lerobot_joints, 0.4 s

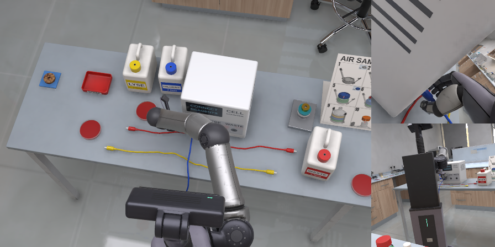R joints 113 6 37 76 109 92 -11, 526 -140 923, 14 -18 -97, -40 -91 11, 27, tips 13 19 104, 18 59 106, 3 58 106, -10 59 102. Torso joints 780. Base. Camera -195 -32 2538, 42 -5 -91, -23 -97 -6
{"j1.pos": 113.2, "j2.pos": 5.6, "j3.pos": 36.5, "j4.pos": 76.4, "j5.pos": 109.2, "j6.pos": 91.5, "j7.pos": -11.0, "grip.pos": 33, "thumb_x.pos": 12.7, "thumb_y.pos": 19.3, "thumb_z.pos": 104.3, "index_x.pos": 17.6, "index_y.pos": 58.6, "index_z.pos": 105.5, "middle_x.pos": 3.1, "middle_y.pos": 58.3, "middle_z.pos": 105.6, "ring_x.pos": -10.1, "ring_y.pos": 58.8, "ring_z.pos": 102.3, "t1.pos": 780.2, "forward.pos": 0.0, "left.pos": 0.0, "turn_left.pos": 0.0}

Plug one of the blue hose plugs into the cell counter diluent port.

{"j1.pos": 113.2, "j2.pos": 5.7, "j3.pos": 36.5, "j4.pos": 76.5, "j5.pos": 109.3, "j6.pos": 91.5, "j7.pos": -11.0, "grip.pos": 15, "thumb_x.pos": 12.7, "thumb_y.pos": 24.7, "thumb_z.pos": 104.3, "index_x.pos": 17.6, "index_y.pos": 49.2, "index_z.pos": 105.5, "middle_x.pos": 3.1, "middle_y.pos": 48.6, "middle_z.pos": 105.6, "ring_x.pos": -10.0, "ring_y.pos": 50.7, "ring_z.pos": 102.3, "t1.pos": 780.2, "forward.pos": 0.1, "left.pos": -0.1, "turn_left.pos": 0.0}
